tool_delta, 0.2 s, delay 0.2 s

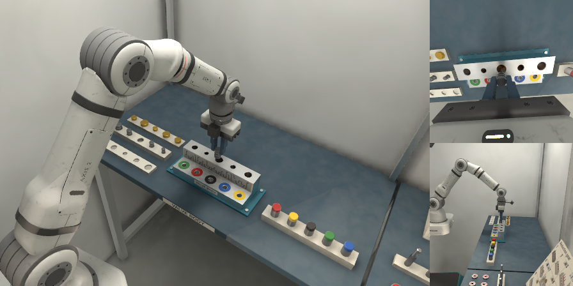R 47 712 761, 0 100 1, 83 1 -56, 21. Base. Camera 850, 3 67 74, 100 -5 0

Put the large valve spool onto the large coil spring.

R507588506500500500479 B500500500
